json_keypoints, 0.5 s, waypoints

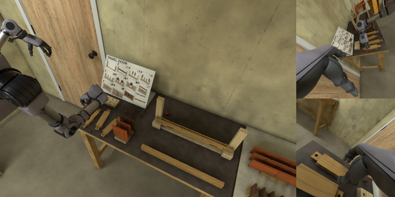R 410 -80 65, 0 -1 -100, 3 100 -1, 53, tips 15 13 124, 24 80 126, 5 81 125, -11 40 66, -27 38 59. L 440 260 374, 0 1 -100, -50 87 1, 96, tips 15 12 123, 26 -105 124, 5 -106 125, -16 -106 122, -40 -102 103. Base. Camera -193 -850 1141, 60 29 -74, 45 -89 2
{"right": {"points": [409.4, -79.8, 184.5, 408.7, -116.7, 64.7, 410.9, -44.2, 64.3], "thumb": [15.1, 13.0, 124.1], "index": [23.5, 80.3, 125.6], "middle": [5.0, 80.8, 125.2], "ring": [-11.3, 39.8, 65.8], "little": [-27.1, 37.8, 59.0]}, "left": {"points": [440.3, 259.4, 494.1, 410.9, 310.7, 374.6, 468.9, 210.2, 373.6], "thumb": [15.0, 12.0, 123.1], "index": [25.9, -105.4, 124.4], "middle": [5.0, -106.2, 125.3], "ring": [-16.1, -106.3, 121.7], "little": [-39.7, -102.0, 103.2]}, "base": [0.0, 0.0, 0.000]}

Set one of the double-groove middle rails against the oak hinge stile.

{"right": {"points": [407.1, -73.8, 180.9, 406.3, -110.4, 61.0, 408.5, -38.0, 60.8], "thumb": [15.2, 13.2, 124.9], "index": [23.6, 79.5, 125.6], "middle": [5.0, 81.3, 125.2], "ring": [-11.4, 39.8, 65.9], "little": [-27.4, 37.9, 58.7]}, "left": {"points": [440.2, 258.3, 494.3, 411.4, 309.8, 374.9, 468.5, 208.9, 373.8]}, "base": [0.0, -0.1, 0.000]}
